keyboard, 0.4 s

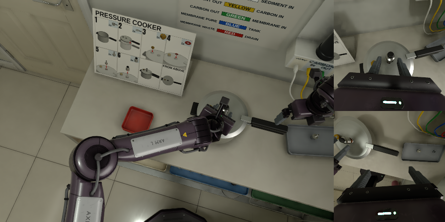R 412 787 265, 0 100 0, 100 0 8, 110. L 208 904 335, 41 71 58, 82 0 -57, 45. Camera 1912, 0 94 35, 100 0 0

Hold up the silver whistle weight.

L> d11 f17 w12 x3
